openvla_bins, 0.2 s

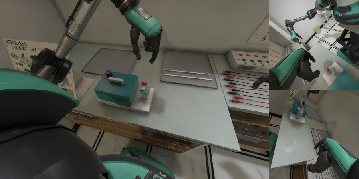R 421 9 307, 7 63 78, -63 -58 52, 40, tips 15 8 124, 15 84 125, 7 43 74, -10 41 66, -21 39 60. L 35 -107 337, 6 63 77, -85 -38 37, 18, tips 15 -24 124, 15 -71 125, 7 -43 74, -10 -40 66, -22 -39 60. Base. Head 31 46. Camera 1292, -6 -62 -78

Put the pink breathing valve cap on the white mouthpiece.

done
